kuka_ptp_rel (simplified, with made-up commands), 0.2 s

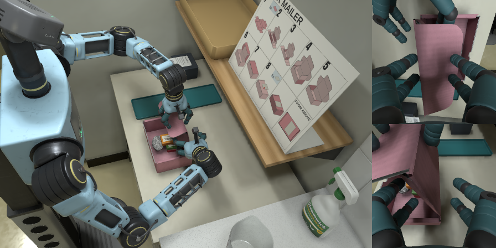R joints 23 15 -25 87 76 -77 23, 483 2 935, 0 85 -53, 100 0 0, 71, tips 19 -51 131, 19 36 131, -19 36 131, -19 -35 131. L joints 73 26 -75 104 71 -99 73, 449 51 1009, 9 1 -100, -100 2 -9, 47, tips 18 32 131, 19 -32 131, -19 -32 131, -19 32 131. Torso joints 762. Base. Camera 201 -649 1906, 24 58 -78, 95 -32 6

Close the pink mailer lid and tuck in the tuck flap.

R: PTP_REL {A1 1.39, A2 1.44, A3 1.93, A4 -2.90, A5 2.18, A6 -1.65, A7 -2.29}
R: GRIP(67.5)
R: SET_thumb({thumb_x -0.2, thumb_y 3.7, thumb_z 0.0})
R: SET_index({index_x 0.0, index_y -3.5, index_z 0.0})
R: SET_middle({middle_x 0.0, middle_y -3.2, middle_z 0.1})
R: SET_ring({ring_x 0.0, ring_y 2.8, ring_z 0.4})
L: PTP_REL {A1 -0.26, A2 0.44, A3 0.06, A4 -0.29, A5 -0.08, A6 0.50, A7 -0.69}
L: GRIP(47.6)
